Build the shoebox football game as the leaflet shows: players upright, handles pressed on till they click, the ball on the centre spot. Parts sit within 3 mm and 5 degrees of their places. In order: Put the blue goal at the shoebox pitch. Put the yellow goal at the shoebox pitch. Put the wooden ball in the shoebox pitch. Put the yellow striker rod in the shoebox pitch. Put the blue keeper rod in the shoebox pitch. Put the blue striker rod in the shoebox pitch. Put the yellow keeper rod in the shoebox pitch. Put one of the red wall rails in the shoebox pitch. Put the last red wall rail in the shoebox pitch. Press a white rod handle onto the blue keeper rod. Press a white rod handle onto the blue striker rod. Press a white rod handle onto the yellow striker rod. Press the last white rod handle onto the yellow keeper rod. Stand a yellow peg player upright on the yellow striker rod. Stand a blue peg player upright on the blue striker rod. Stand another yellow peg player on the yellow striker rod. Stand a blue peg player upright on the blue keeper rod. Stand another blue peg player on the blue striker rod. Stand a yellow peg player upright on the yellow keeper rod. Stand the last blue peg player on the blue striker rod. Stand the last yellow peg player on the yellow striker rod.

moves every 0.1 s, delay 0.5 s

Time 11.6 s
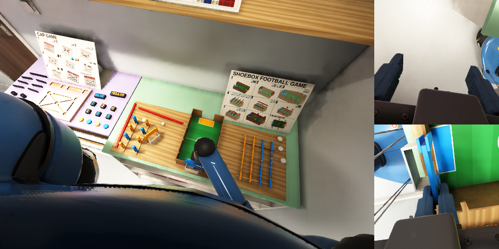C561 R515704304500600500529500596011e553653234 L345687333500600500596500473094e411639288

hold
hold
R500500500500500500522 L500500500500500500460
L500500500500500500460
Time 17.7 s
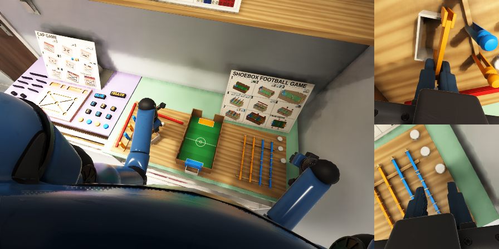C561 R620683305528587541583500444033e550653226 L455713356500600500433500574010e452652276

L522489509500540500500
L522489510500542501500
L522489510499542501500
L523490509500541501500
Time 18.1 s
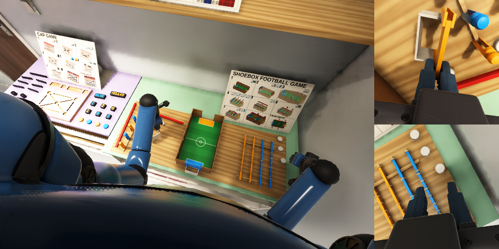C561 R620682305528587541583500444033e550653226 L458706358499600500450499586010e453652278

L523490509500541500500
L523489510500542500500
L523489510500542500500
L523490510501542500500
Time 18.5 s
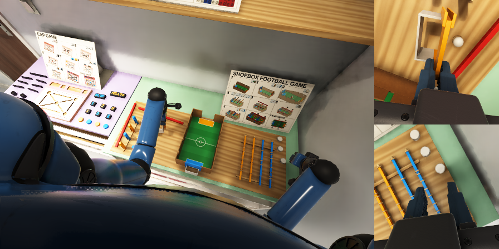C561 R620683305528587541583500444033e550653226 L468701362498600501509500600010e455651282

L523490509501542500500
L522489509501541501500
L523489510500541501500
L523490510500541500500
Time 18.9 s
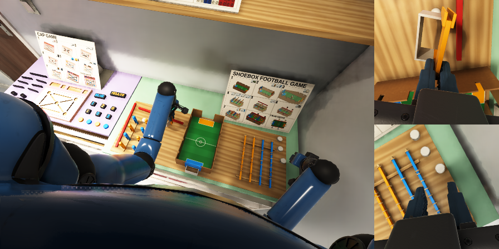C561 R620683305528587541583500444033e550653226 L478697366498600502567500574010e458649288

L523491510501542499500
L523493509501542500500
L523495509501542500500
L523497509501541499500
